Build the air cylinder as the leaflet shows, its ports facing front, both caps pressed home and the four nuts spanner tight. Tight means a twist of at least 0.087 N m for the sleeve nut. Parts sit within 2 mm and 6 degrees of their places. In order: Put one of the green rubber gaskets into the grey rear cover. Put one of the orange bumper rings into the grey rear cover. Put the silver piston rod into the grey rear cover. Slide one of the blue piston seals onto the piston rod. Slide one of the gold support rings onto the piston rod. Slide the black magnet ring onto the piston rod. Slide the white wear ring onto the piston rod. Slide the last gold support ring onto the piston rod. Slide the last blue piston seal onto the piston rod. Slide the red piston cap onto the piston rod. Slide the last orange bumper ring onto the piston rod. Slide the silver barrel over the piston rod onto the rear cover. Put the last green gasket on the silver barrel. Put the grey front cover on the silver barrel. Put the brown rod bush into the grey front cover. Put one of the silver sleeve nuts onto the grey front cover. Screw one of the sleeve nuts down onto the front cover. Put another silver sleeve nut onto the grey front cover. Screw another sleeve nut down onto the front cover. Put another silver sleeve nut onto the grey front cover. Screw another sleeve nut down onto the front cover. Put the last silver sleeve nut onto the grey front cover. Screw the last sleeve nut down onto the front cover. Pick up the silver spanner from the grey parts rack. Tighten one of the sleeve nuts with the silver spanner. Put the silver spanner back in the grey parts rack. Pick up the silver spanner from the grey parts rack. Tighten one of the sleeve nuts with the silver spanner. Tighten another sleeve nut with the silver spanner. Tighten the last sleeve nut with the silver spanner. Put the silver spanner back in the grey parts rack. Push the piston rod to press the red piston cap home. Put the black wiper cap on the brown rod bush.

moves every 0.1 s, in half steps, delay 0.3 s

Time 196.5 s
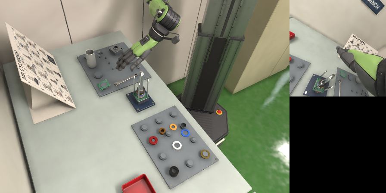C551 R500668422499600499406498467018t556601577i527637603m505631619r483631609e518636503

Rt489494502i500493504m500497480
Rt497498500m500500493
Rt499498501i499496502m500501494r500501494
R497500503501498501500t500498500m500501496
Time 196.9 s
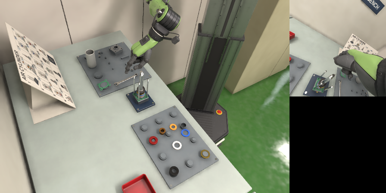C551 R500668422499600499406498467000t535581595i529614619m505539571r490536567e518636503

R492502509500492506500r500502497
R485506519500484508500r500501499
R480508528501478514500
R476510532502472515500
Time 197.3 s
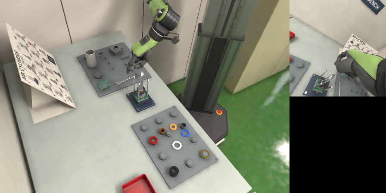C551 R500668422498600499406498466000t533578595i529610622m505540564r490537559e517635505

R476510532505468515500
R479512532506466514500
R482514529508464512500
R483516528508464510500
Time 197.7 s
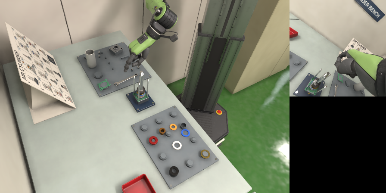C551 R495670428488599499414489450000t533578595i528610622m505540564r490538559e509626516

R486518525509464508500
R490520520509464505500
R494522516507462501500
R495526512504462498500
